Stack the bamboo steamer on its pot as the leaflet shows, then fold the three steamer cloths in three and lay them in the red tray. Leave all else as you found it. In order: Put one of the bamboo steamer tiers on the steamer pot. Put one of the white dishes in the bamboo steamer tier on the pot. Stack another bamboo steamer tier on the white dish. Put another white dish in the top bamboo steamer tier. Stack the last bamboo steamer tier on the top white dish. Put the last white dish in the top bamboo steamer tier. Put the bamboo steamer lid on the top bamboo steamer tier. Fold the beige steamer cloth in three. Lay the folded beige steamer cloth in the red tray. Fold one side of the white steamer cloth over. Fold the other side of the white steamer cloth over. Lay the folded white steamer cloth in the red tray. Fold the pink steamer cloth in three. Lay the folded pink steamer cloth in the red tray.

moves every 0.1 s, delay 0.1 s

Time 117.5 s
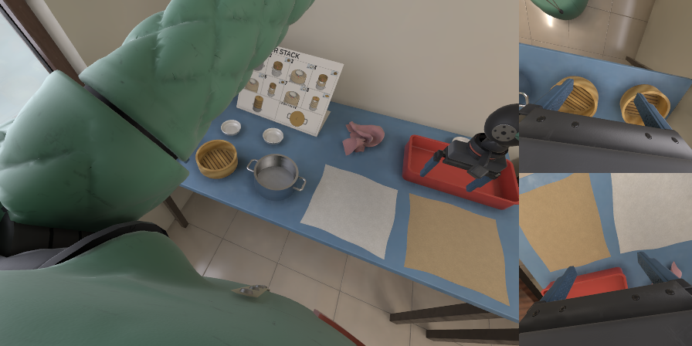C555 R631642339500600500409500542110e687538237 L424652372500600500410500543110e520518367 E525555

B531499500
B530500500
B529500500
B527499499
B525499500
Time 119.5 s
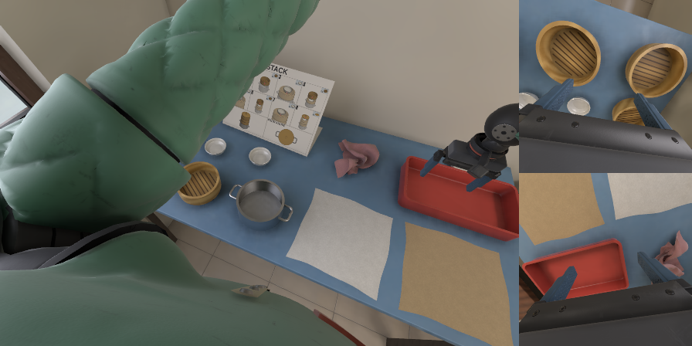C555 R631642339500600500409500542110e686538235 L418648377498600506406497534110e521525366 E525555

L473475526509490502500e513534497
L475470530511490501500e513539496
L478465534512490501500e515541494
L482460536513491500500e515542493
L488457538513493500500e513543492
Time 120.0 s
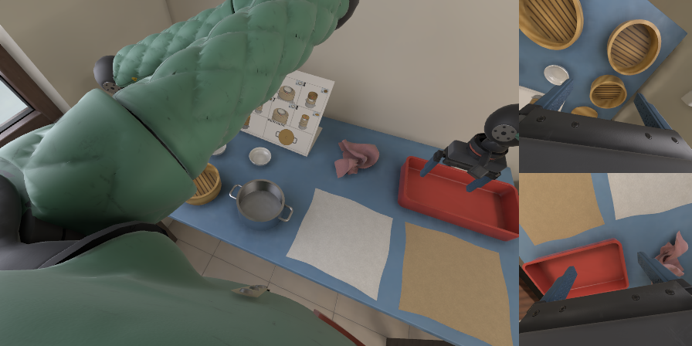C555 R631642338500600500409500542110e686538235 L406634391494598521402490516110e526539366 E525555

L496457537513496499500e514542490
L504456535512498498500e512542489
L511458532511499497500e511542488
L517460530510501497500e511537487
L522465526508502497500e511534486
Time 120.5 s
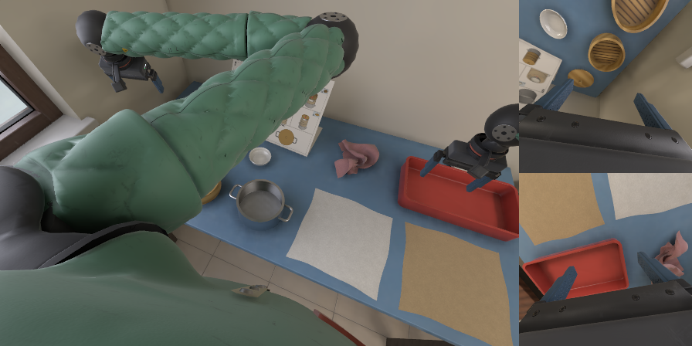C555 R631642338500600500409500542110e686538235 L406611411494591541401490506110e531561362 E525555

L523470521506503497500e510529487
L522475517505503497500e506526489
L519480513504503498500e505522490
L514487509503502498500e506516491
L508492505e503510494
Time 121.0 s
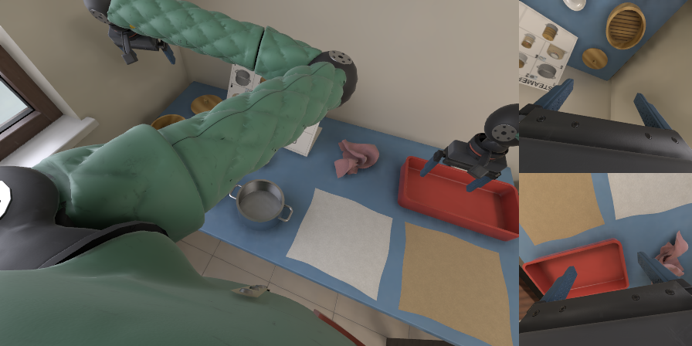C555 R631642338500600500409500542110e686538235 L418596422500586550401494510110e533574357 E525555

L503496501501501499500
hold
hold
hold
hold
hold
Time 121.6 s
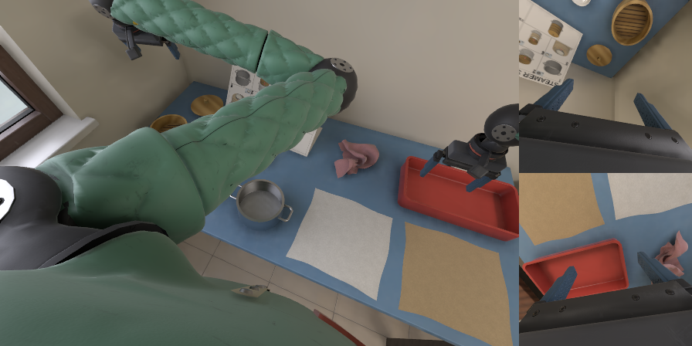C555 R631642338500600500409500542110e686538235 L421594423502586552401495511110e534576356 E525555

L497499500
hold
hold
hold
L498490515505500499500
L499480532509500498500
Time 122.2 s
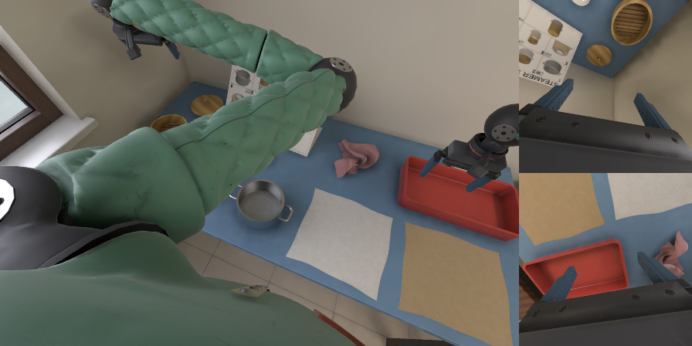C555 R631642338500600500409500542110e686538235 L421594423502586552401495511110e534576356 E525555

L500475538510500497500
L500474540511500497500e498485506
L500474538512500498500
L500473537512500498500
L499473536511499497500
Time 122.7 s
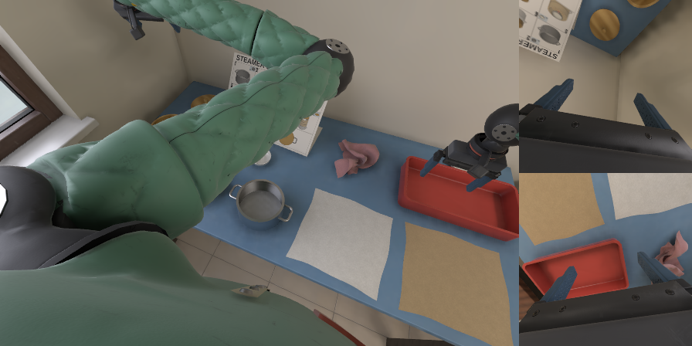C555 R631642338500600500409500542110e686538234 L422581443505574567401497510110e531569361 E525555

L499475536511499497500e494491506
L499475537512500498500e494490506
L499475536511500498500
L498485521507500499500
L498494506
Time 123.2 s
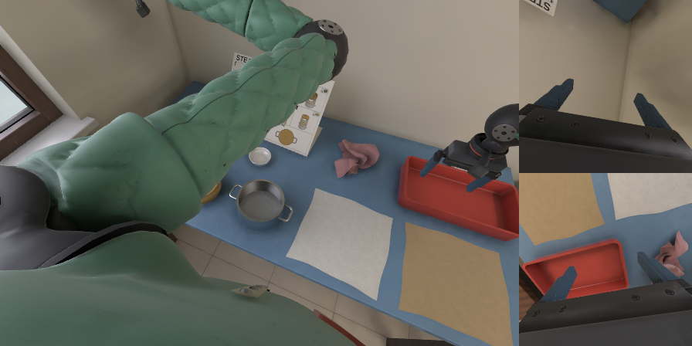C555 R631642338500600500409500542110e686538234 L422568463507559580400500509110e526562365 E525555

hold
hold
hold
Le496522500
Le490540501
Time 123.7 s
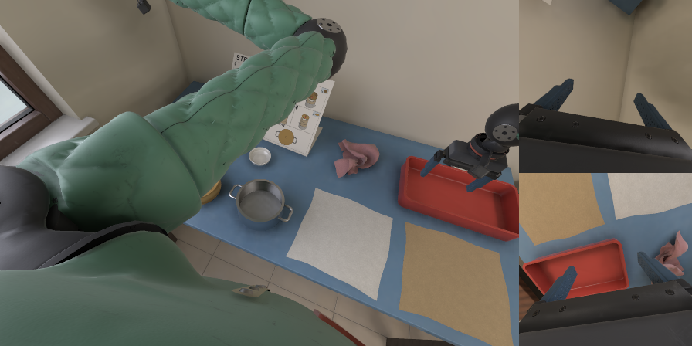C555 R631642338500600500409500542110e686538234 L422567465507557582400499509110e526562365 E525555

Le486547501
L497500500500500499500e484546501
Le483545500
Le481544499
L499498499e478544499
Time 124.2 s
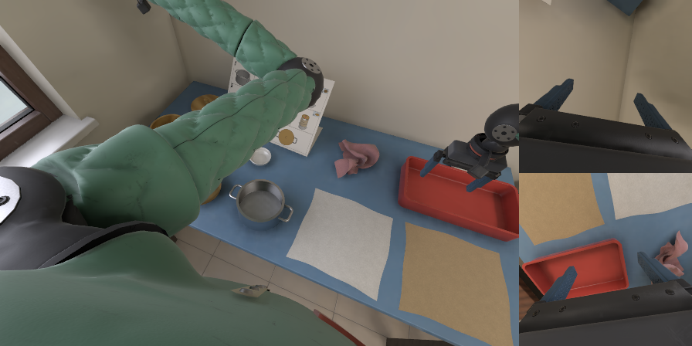C555 R631642338500600500409500542110e686538234 L422567465507558581400500509110e516588366 E525555

Le476544498
Le473542498
Le471540497
Le471537497
Le469535497
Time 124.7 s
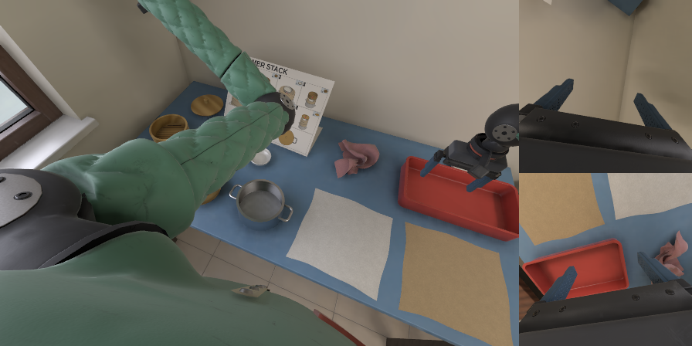C555 R631642338500600500409500542110e686538234 L422567465507558581400500509110e504606366 E525555

Le467535496
Le465533495
Le463530495
Le462528495
Le461526495
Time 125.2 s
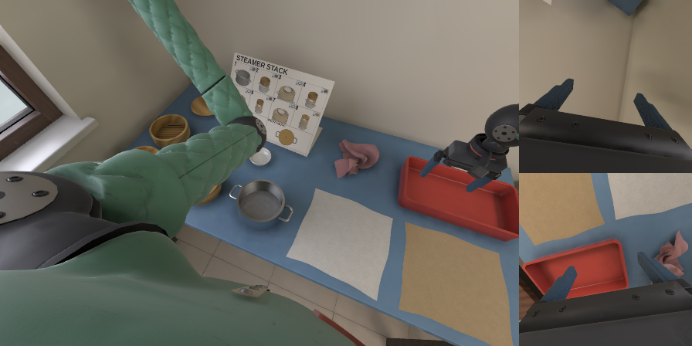C555 R632642338500600500409500542110e686538234 L422567465507558581400500509110e485624364 E525555

Le460524495
Le458522494
Le460518494
hold
Le492504498
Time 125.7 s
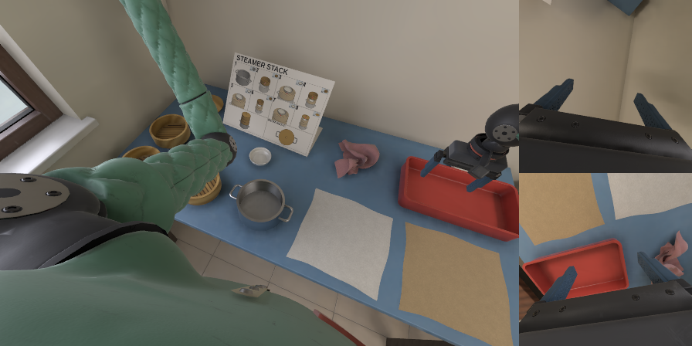C555 R632642338500600500409500542110e687538234 L423567465507558581400500509110e463636362 E525555

hold
L499499499
hold
hold
hold
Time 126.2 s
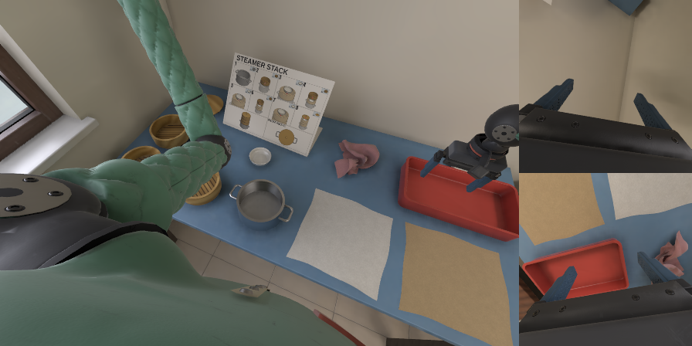C555 R632642338500600500409500542110e687538234 L423567465508557582400500509110e461637361 E525555

L498497499
L498496499501500501500
L497494499502500501500e493502500
L497492499502500501500e489502500
L497490499502500501500e488502500
L497489498503500501500e487502500
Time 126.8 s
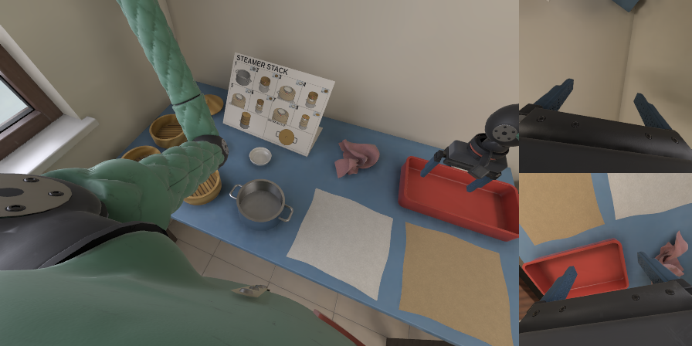C555 R632642338500600500409500542110e687538234 L422565465507556583400498509110e458637362 E525555

L497488498503500502500e485503499
L498486498504501502500e482502499
L499485498504501502500e479502499
L500485497504501502500e477502499
L501484497504501503500e475502499
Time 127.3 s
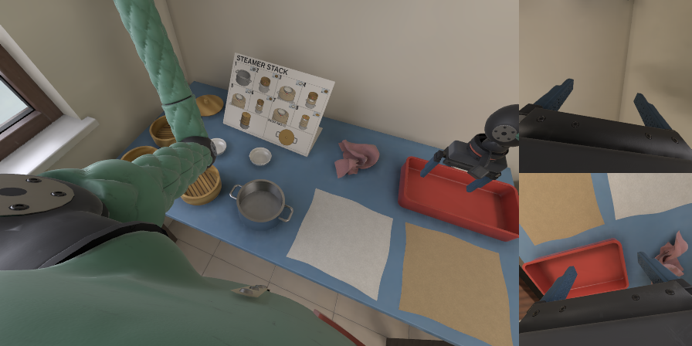C555 R632642338500600500409500542110e687538234 L422558465505551586401494509110e448638362 E525555

L502483496505502503500e473501498
L504484496505502503500e472501498
L506484495504503503500e469500498
L508486495504503503500e467499497
L510486494504504503500e466498496
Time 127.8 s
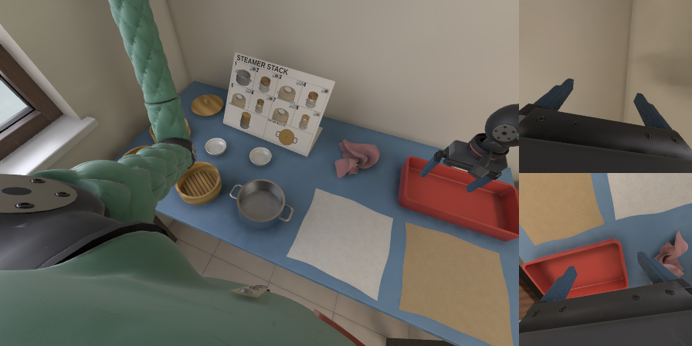C555 R632642338500600500409500542110e687538234 L424550463505544589402487512110e431638361 E525555

L513489494504505504500e464497495
L515491493503505504500e463495494
L517493492502505504500e463493494
L519496491502506504500e461492493
L521500491501507504500e460491492
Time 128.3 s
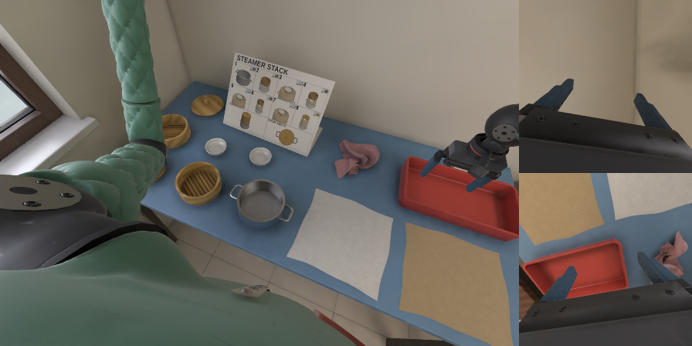C555 R632642338500600500409500542110e687538234 L432545460509540591404479518110e411636358 E525555

L522504490500507504500e461489492
L522508489499507504500e460487491
L522513488498507504500e461486490
L523516487497507503500e461484490
L523521485496508503500e461481490
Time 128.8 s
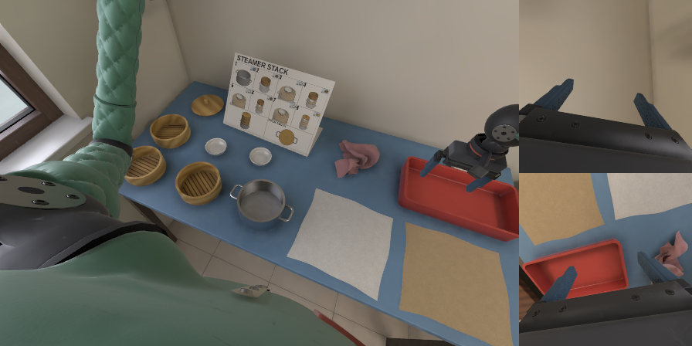C555 R632642339500600500409500542110e687538235 L445549455516541590409471530110e388629352 E525555

L521525484495508504500e463480490
L520530482494507504500e463477489
L518533481492506503500e465475489
L515536479491506503500e467474489
L512539478490506504500e468473489
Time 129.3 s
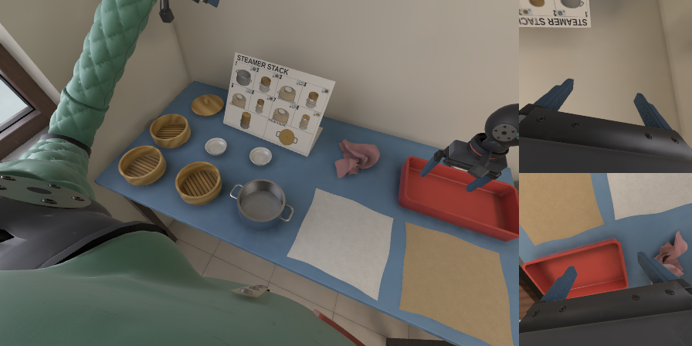C555 R632642339500600500409500542110e687538235 L457567446524553581416470545110e361614344 E525555

L510542476490505504500e470472490
L506543474489504503500e473471490
L502544472488504503500e476471490
L499543471487503503500e478470491
L496543470487501503500e480470492
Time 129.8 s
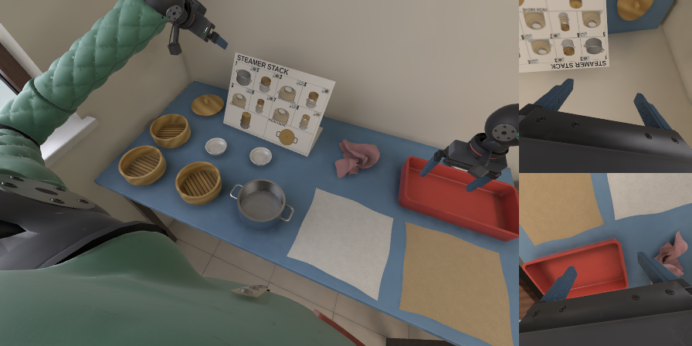C555 R632641339500600500409500542110e687538235 L461588434526568569421474556110e347600337 E525555

L493543468487500503500e481471491
L490542467486500503500e484472492
L487539467486499503500e487474493
L484538466487498503500e490476493
L483535465487498503500e491478493
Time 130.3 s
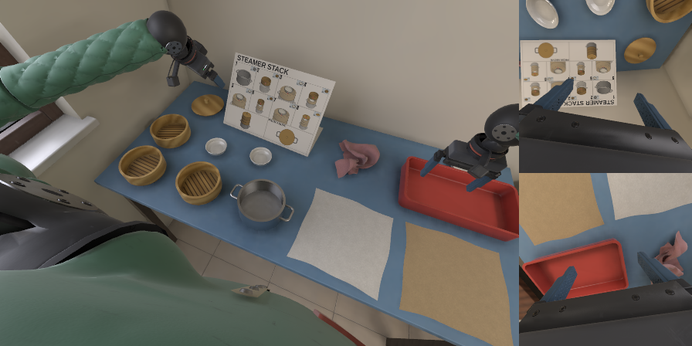C555 R632642339500600500409500542110e688538235 L457612418522584550422484561110e334580331 E525555

L482532465487497504500e492478495
L480529467488496504500e493480495
L480526467488496503500e495482495
L479524467488496503500e496484495
L479521468489495503500e496485495
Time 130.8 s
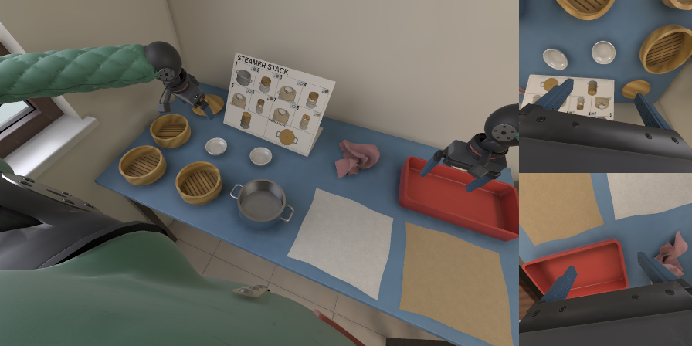C555 R632642339500600500409500542110e688539235 L447631400514594530419493559110e328561325 E525555

L480519469490495503500
L480516472491495503500
L482512474492495503500
L483511475493495503500
L484509477493496503500e498496497
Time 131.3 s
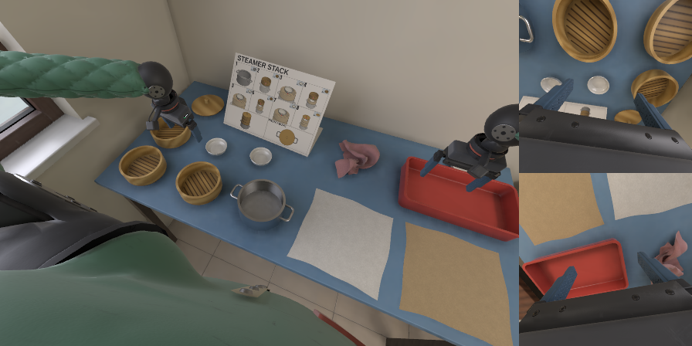C555 R633642339500600500409500542110e688539235 L435642384506599512414499551110e326544322 E525555

L486507480494496503500
L488505483495496502500
L489505484495497502500
L491503487497498502500
L493502490498498501500
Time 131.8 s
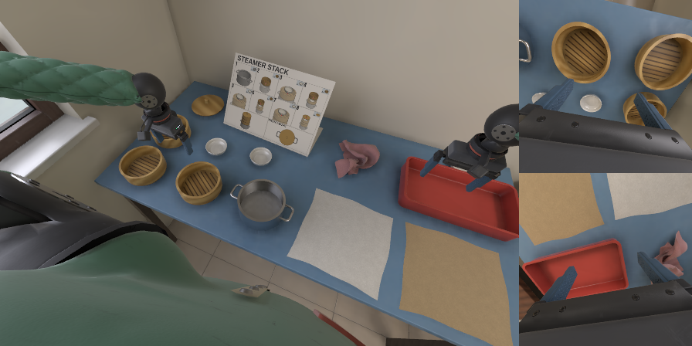C555 R633642339500600500409500542110e688539235 L428646375501600503411500545110e325539320 E525555

L496500493498499501500
L498499495
hold
L500499498500499500500
hold
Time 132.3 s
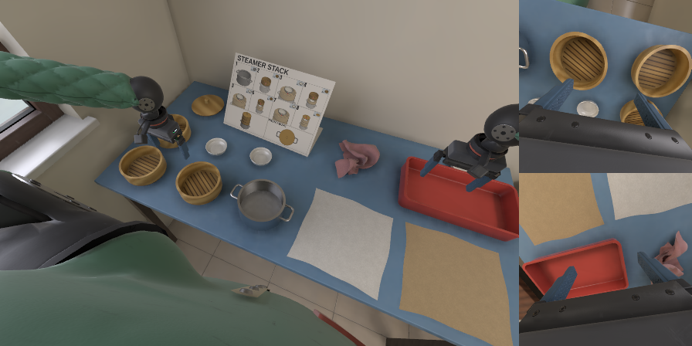C555 R633642339500600500409500542110e688539235 L426647372500600500410500543110e325536320 E525555

hold
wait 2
L501497498
L502497498
hold
hold
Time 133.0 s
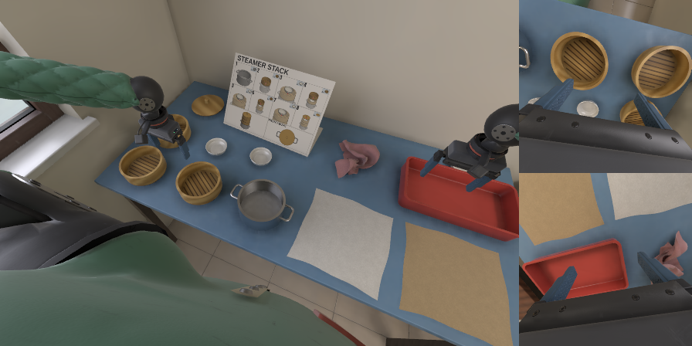C555 R633642339500600500409500542110e688539235 L427647372500600500410500543110e325536320 E525555

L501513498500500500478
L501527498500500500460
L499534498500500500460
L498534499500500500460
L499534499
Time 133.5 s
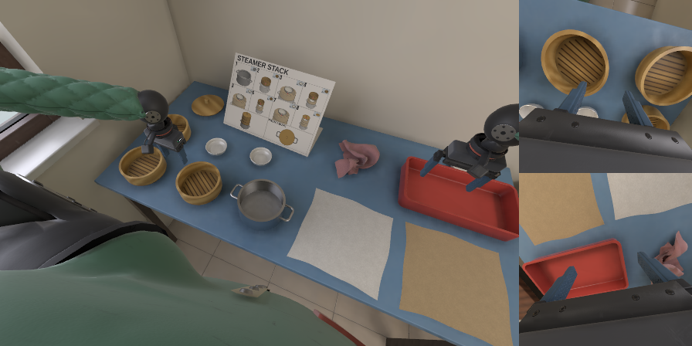C555 R632642339500600500409500542110e688539235 L426659372500600499410500543056e326545321 E525555

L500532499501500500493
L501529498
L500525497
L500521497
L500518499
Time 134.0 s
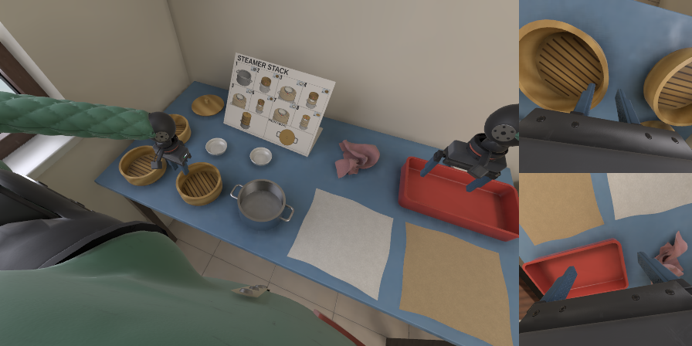C555 R633642339500600500409500542110e688539235 L426676372500600500410500543038e326559322 E525555

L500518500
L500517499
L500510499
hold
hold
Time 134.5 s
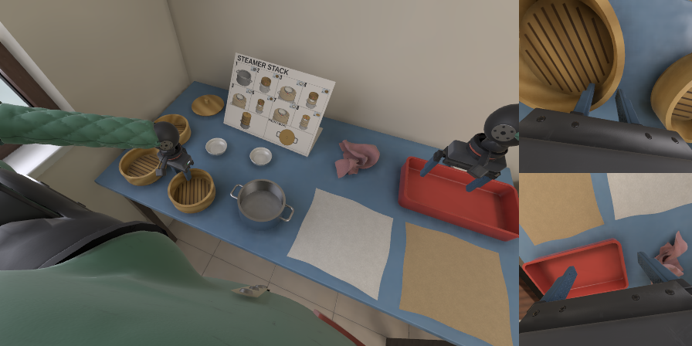C555 R633642339500600500409500542110e688539235 L426684372500600500410500543038e327568322 E525555

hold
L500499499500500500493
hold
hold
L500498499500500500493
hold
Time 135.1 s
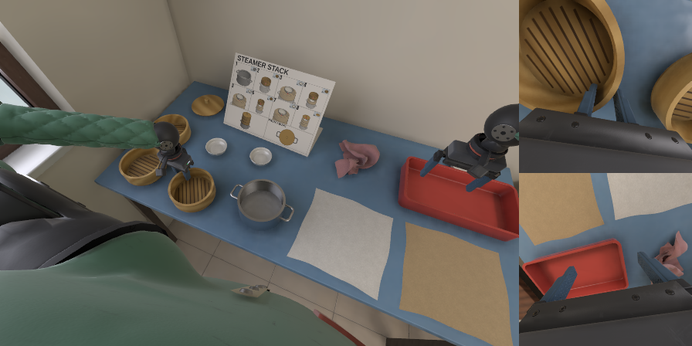C555 R633642339500600500409500542110e688539235 L426684372500600500410500543031e327568322 E525555

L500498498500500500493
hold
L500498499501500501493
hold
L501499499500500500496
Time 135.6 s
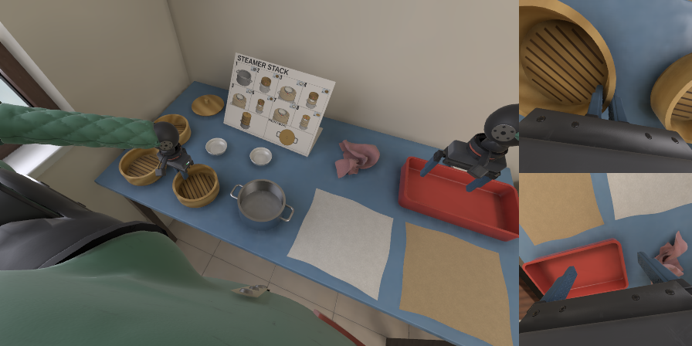C555 R633642339500600500409500542110e688539235 L426684372500600500410500543010e327568322 E525555

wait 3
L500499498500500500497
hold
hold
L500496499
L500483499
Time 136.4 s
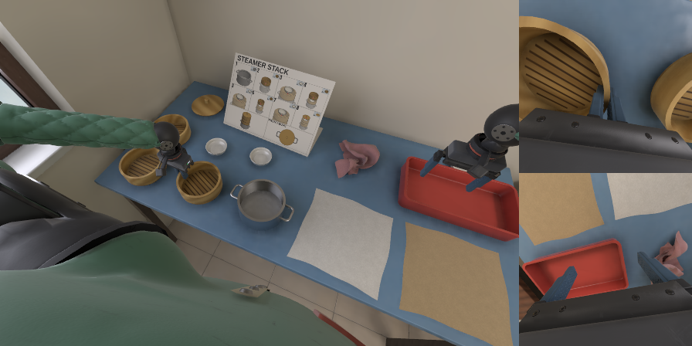C555 R633642339500600500409500542110e688539235 L426684372500600500410500543008e327568322 E525555

L501469500
L501463500
L501463498
L503466498
L506470497
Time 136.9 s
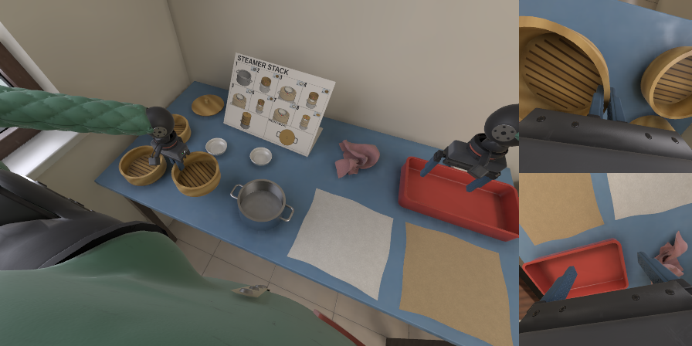C555 R633642339500600500409500542110e688539235 L427668372500600500410500543008e326556322 E525555

L512475494
L520480491
L529488488
L536494485
L540497482
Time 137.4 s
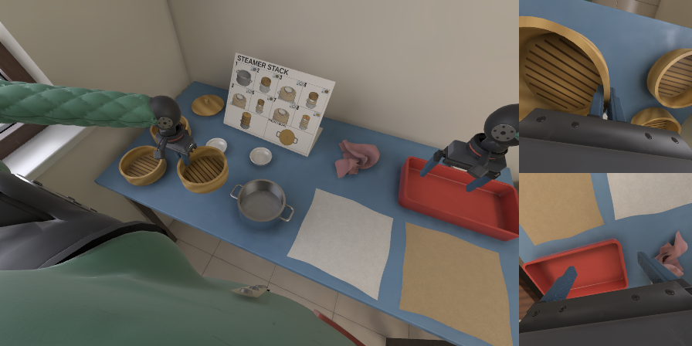C555 R633642339500600500409500542110e688539236 L440658367500600500410500543008e327564324 E525555

L540498481
L540499481
L541499481
L540499482
L540497482
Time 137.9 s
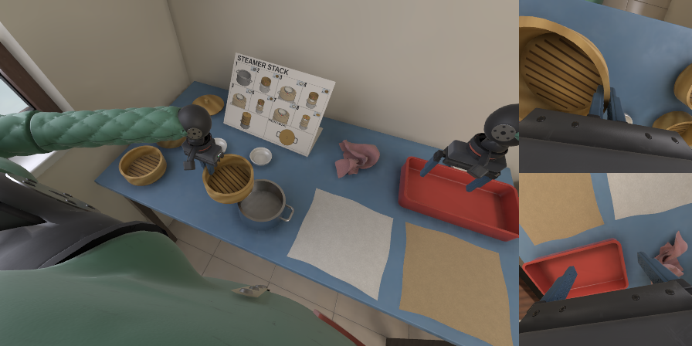C555 R632642339500600500409500542110e688539235 L459658358500600500410500543008e336590328 E525555

L542497482
L540497483e540548516
L536499484
L529502487
L518507491
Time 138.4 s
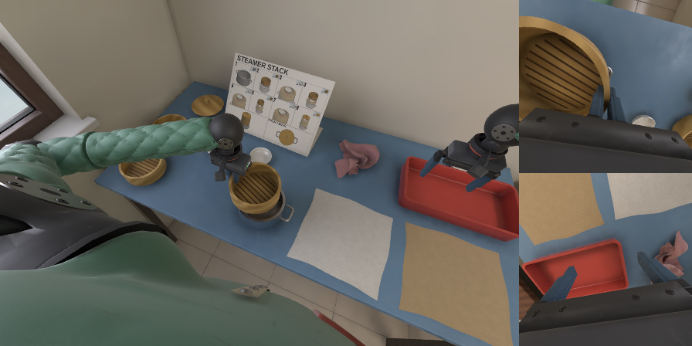C555 R632642339500600500409500542110e687539235 L481658349500600500410500543008e357619336 E525555

L506509495
L501506498
L500501499500500499500
hold
hold
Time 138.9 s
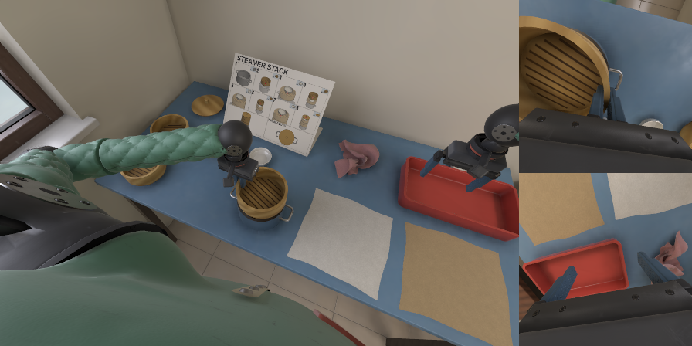C555 R632642339500600500409500542110e687539235 L483661348500600500410500543008e359622335 E525555

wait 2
L499499500
hold
L499499500
hold
L499499499
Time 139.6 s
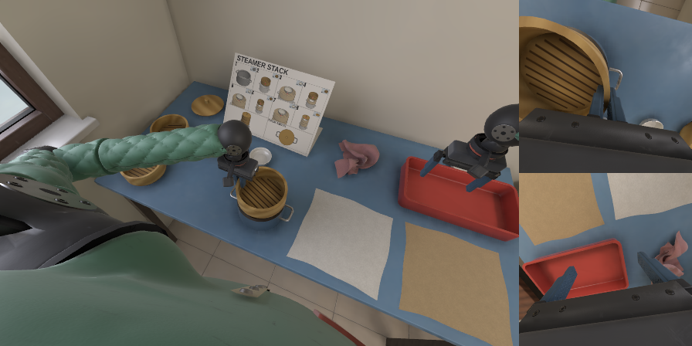C555 R632642339500600500409500542110e687539235 L483661349500600500410500543008e359622335 E525555

hold
L500500498
L500502498
L499503497
L499503496
L499503497
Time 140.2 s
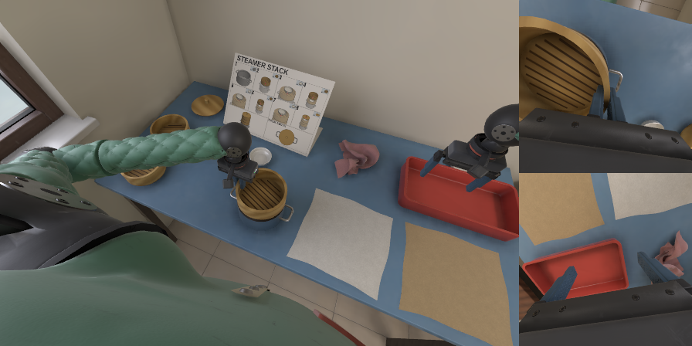C555 R632642339500600500409500542110e687539235 L483663348500600500410500543008e358622335 E525555

L499503498
L500503499
L500503500
L500503500
L500502499
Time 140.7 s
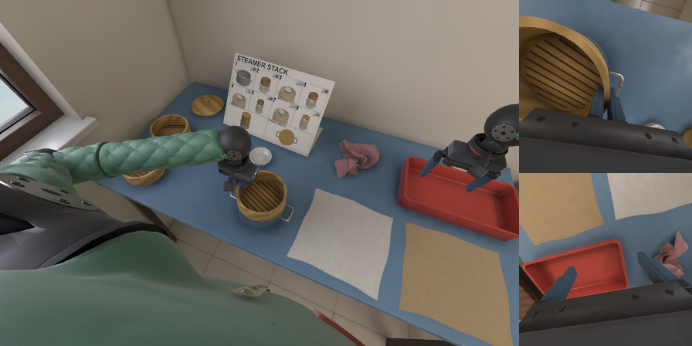C555 R632642339500600500409500542110e687539235 L483665348500600500410500543008e358623334 E525555

L500501498
hold
hold
L500500499500500500526
hold
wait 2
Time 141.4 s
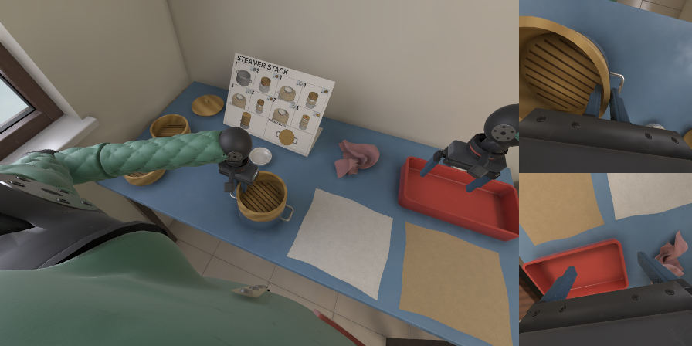C555 R632642339500600500409500542110e687539235 L483666348500600500410500543027e358623334 E525555

hold
hold
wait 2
R482501507 L499486499
R465502514 L499474498
R456502516e488500544 L497471500
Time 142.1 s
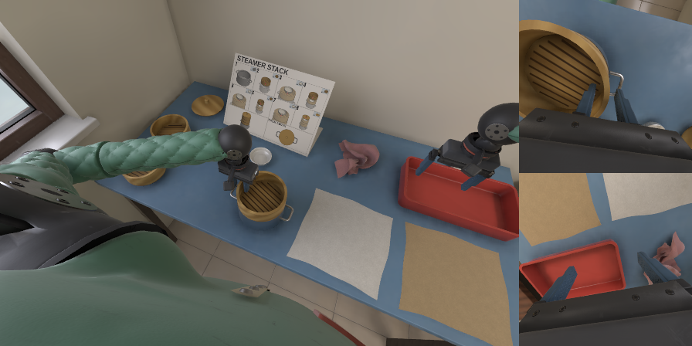C555 R625643342500600500409500542110e685539243 L483661348500600500410500543034e358622335 E525555

R455500515e486499544 L493473501
R456499514e485500543 L481480505
R457500513e484502542 L469489510
R459499514e483503541 L461497514
R459500515e481505542 L456501517
